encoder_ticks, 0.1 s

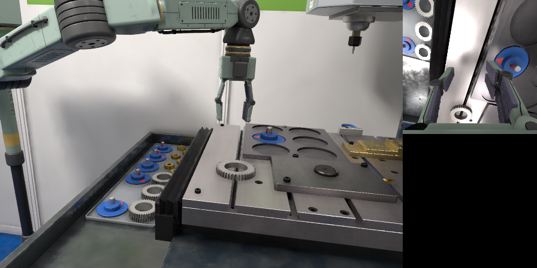R joints 30 109 -91 76 -72 95 -59, 812 85 926, 0 -2 -100, 97 25 -1, 59. Torso joints 605. Base. Camera 838 -708 1111, -13 95 -29, 99 15 4
2393,3285,1012,2909,1225,3126,1377,59,605,0,0,2048

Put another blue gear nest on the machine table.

2476,3304,1028,3060,1256,3109,1542,59,605,0,0,2048
